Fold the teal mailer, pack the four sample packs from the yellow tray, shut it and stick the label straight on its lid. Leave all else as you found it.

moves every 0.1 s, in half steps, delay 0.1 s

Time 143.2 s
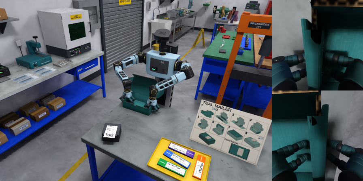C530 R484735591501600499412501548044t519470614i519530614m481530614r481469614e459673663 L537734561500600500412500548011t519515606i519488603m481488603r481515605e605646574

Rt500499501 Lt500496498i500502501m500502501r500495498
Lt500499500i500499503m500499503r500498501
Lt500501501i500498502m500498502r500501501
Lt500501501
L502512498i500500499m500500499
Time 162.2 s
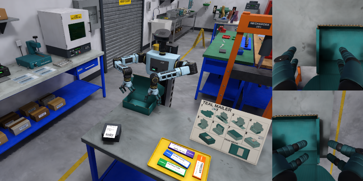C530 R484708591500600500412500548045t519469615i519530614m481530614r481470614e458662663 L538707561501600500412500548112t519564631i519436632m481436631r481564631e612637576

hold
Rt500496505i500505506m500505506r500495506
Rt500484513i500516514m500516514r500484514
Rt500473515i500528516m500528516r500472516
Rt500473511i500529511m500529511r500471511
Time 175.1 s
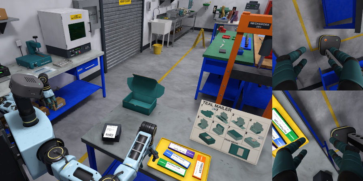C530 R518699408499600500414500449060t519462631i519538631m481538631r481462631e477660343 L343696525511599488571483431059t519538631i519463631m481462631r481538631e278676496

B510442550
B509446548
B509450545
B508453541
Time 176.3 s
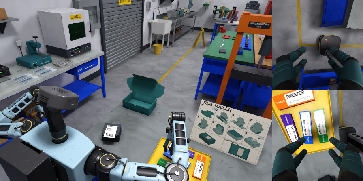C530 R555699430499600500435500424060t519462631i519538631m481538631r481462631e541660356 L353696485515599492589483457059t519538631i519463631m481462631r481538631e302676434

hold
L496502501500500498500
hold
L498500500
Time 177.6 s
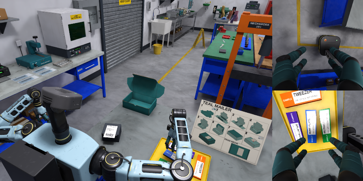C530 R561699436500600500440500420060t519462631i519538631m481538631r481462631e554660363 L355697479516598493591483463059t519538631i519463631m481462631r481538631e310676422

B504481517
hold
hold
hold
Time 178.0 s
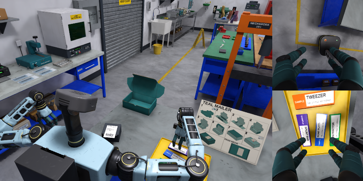C530 R566699441499600500443500418060t519462631i519538631m481538631r481462631e559660366 L358696474516599494593483467059t519538631i519463631m481462631r481538631e314677417

hold
hold
hold
hold
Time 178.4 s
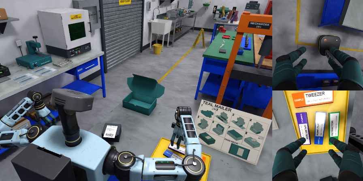C530 R566699441499600500443500418060t519462631i519538631m481538631r481462631e559660366 L358696474516599494593483467059t519538631i519463631m481462631r481538631e314677417

hold
R501542490500502500500i500499500m500499500
R507588481500504500500
R508622473500506500500
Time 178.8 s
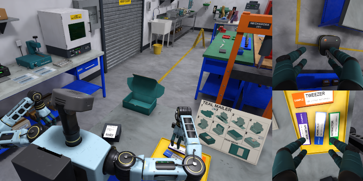C530 R565702440499600500443500418060t519462631i519538631m481538631r481462631e559661364 L358697474516599494593483467059t519538631i519463631m481462631r481538631e314677417

R506622473500506500500
R501586480
R500546488
hold
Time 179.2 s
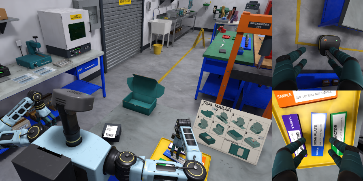C530 R567720437499600500440499420059t519462631i519537631m481537631r481462631e558663360 L358696474516599494593483467059t519538631i519463631m481462631r481538631e314677417

hold
hold
hold
R501522494500504500500
R501544492500508500500
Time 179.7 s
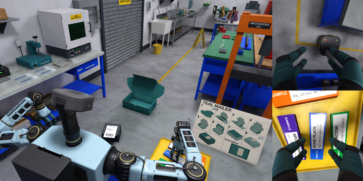C530 R567721436499600500440499420059t519462631i519537631m481537631r481462631e558663360 L358696474516599494593483467059t519538631i519463631m481462631r481538631e314677417

R501556494
R501552496
R500534500
hold
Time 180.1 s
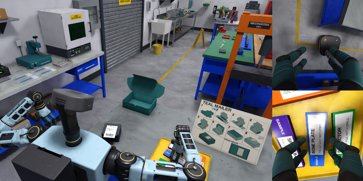C530 R567730436499600499438499422059t519462631i519537631m481537631r481462631e558665360 L358696474516599494593483467059t519538631i519463631m481462631r481538631e314677417

Ri500501500
R498504498
hold
hold
Rt500505500i500495500m500495500r500505500
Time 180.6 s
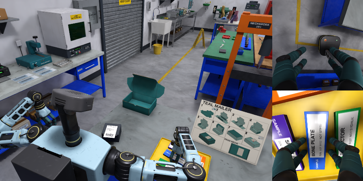C530 R567731436499600500437500422059t519462631i519537631m481537631r481462631e558665360 L358697474516599494593483467059t519538631i519463631m481462631r481538631e314677417

hold
hold
Rt500505500i500495500m500495500r500505500
Rt500506499i500491499m500491499r500509499
Rt500520495i500471492m500471492r500529492
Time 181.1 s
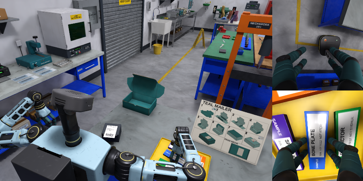C530 R567731436499600500437500422051t519466631i519533631m481534631r481466631e558665360 L358697474516599494593483467059t519538631i519463631m481462631r481538631e314677417

Rt500531489i500456480m500456480r500545480
Rt500528490r500542481
R497488493t500521494i500465487m500466487r500533488
R490462484500496500500t500514497i500474492m500475492r500524493
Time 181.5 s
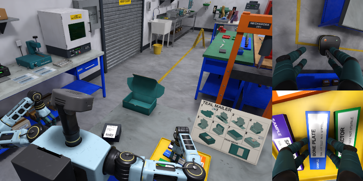C530 R567731436499600500437499422043t519471630i519530631m481530631r481470631e558665360 L358697474516599494593483467059t519538631i519463631m481462631r481538631e314677417

R473450462500490498500t500508499i500484496m500485496r500514497
R450460432500480498500t500503500i500492499m500492499r500506499
R437486418500476500500t500504500i500491499r500508499
R444512425500478502500t500507499i500487498m500488498r500512498
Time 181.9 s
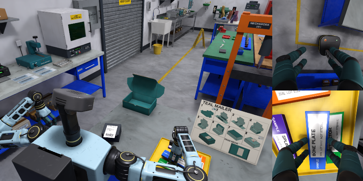C530 R562725429500600500443500418046t519469631i519531631m481530631r481469631e557663354 L358696474516599494593483467059t519538631i519463631m481462631r481538631e314677417

R461520448500484502500t500511498i500482496m500483496r500517496
R480518473i500481495m500482496r500518496
Ri500482496m500483496
R497502495t500510498i500484496m500485496r500516496
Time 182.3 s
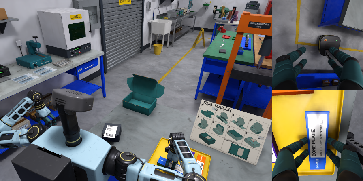C530 R556728421500600500450500413045t519469631i519530631m481530631r481469631e554660345 L358696474516599494593483467059t519538631i519463631m481462631r481538631e314677417

Rt500509499i500485497m500486497r500514497
Rt500508499i500486497m500487497
Rt500506499i500490498m500490498r500510498
Rt500502500i500497500m500497500r500503500
Rt500499500i500501500m500501500r500499500
Rt500497500i500503500m500503500r500497500
Rt500495500i500505500m500505500r500495500
Rt500495500i500506500m500506500r500495500
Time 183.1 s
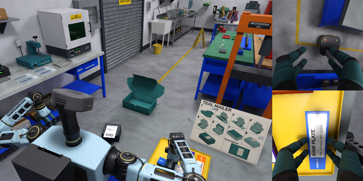C530 R556728420499600500450500413049t519467631i519532631m481532631r481467631e554660345 L358696474516599494593483467059t519538631i519463631m481462631r481538631e314677417

Rt500497500i500504500m500504500r500497500
hold
R502494498500504500500
R518470501500520500500
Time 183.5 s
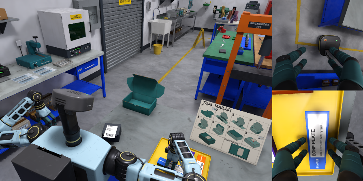C530 R556728420499600500450500414058t519463631i519537631m481537631r481463631e554660345 L358696474516599494593483467059t519538631i519463631m481462631r481538631e314677417

R538446502500542500500
R566448504500570500500
R589468503500596500500
R605488504500612500500
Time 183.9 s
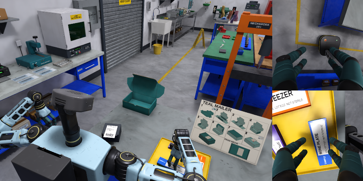C530 R563721421499600500429500430058t519463631i519537631m481537631r481463631e554660345 L358696474516599494593483467059t519538631i519463631m481462631r481538631e314677417

R611494502500618500500
R613498503498620498500
R613498503498620498500
R611506500498620498500
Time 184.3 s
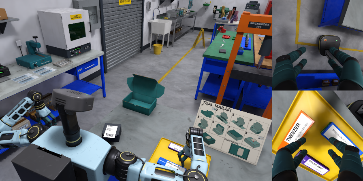C530 R581720422499600500401499489058t519463631i519537631m481537631r481463631e556661349 L358696474516599494593483467059t519538631i519463631m481462631r481538631e314677417

R603510499500614498500
R573510499501580496500
R539506498501544496500
hold
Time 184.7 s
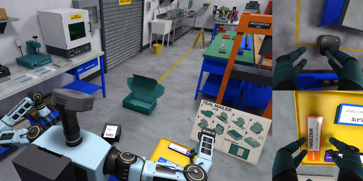C530 R598721422499600500412499547058t519463631i519537631m481537631r481463631e558663357 L358696474516599494593483467059t519538631i519463631m481462631r481538631e314677417

hold
hold
hold
R504522503
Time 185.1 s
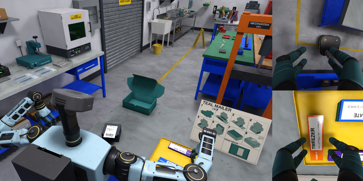C530 R598721422500600500413500549058t519463631i519537631m481537631r481463631e558663357 L358696474516599494593483467059t519538631i519463631m481462631r481538631e314677417

R505544505500502500500
R506556503
R504552501
R502536498
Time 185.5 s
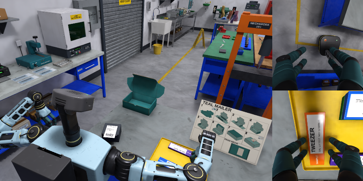C530 R599729423499600500413500549058t519463631i519537631m481537631r481463631e558665359 L358696474516599494593483467059t519538631i519463631m481462631r481538631e314677417

hold
R498506498
hold
hold
Rt500505500i500495500m500495500r500505500
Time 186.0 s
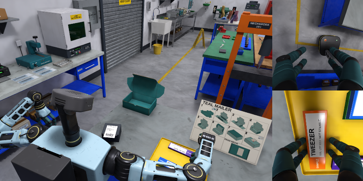C530 R599731423500600501413500550058t519463631i519537631m481537631r481463631e558665359 L358697474516599494593483467059t519538631i519463631m481462631r481538631e314677417

hold
hold
Rt500505500i500495500m500495500r500505500
Rt500513498i500481496m500481496r500519496
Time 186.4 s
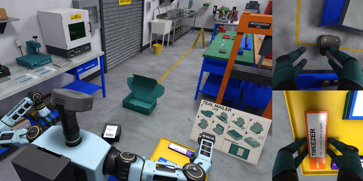C530 R599731423500600501413500550051t519467631i519534631m481533631r481467631e558665359 L358697474516599494593483467059t519538631i519463631m481462631r481538631e314677417

Rt500525492i500462486m500462486r500537486
Rt500532487i500454477m500453476r500546477
Rt500525491i500462484m500461483r500538484
R500498498t500518496i500470490m500470490r500528491
R496466499500496500500t499512498i500478494m500478494r500520495
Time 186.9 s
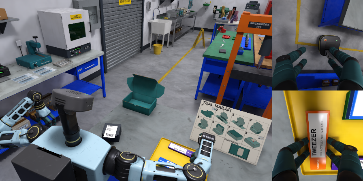C530 R599731423500600501413499549042t519472630i519530630m481530630r481472630e558665359 L358697474516599494593483467059t519538631i519463631m481462631r481538631e314677417

R488436500500486500500t499508499i500484497m500484497r500514497
R456434497500456500500t500506499i500488498m500487498r500511498
R422454492500424500500t500506499i500490498m500489498r500510498
R398478491500398500500t500505499m500489498r500509498
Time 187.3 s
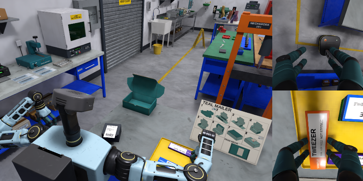C530 R597724423500600501409499542044t518470630i519531631m481531631r481470631e558664357 L358696474516599494593483467059t519538631i519463631m481462631r481538631e314677417

R390492492500386500500t500506499i500489498m500488498r500510498
R388496491500382502500t500508499i500487497m500486497r500513497
R388498491498382502500t500510498i500484496m500483496r500516496
R386498491498382502500i500483496
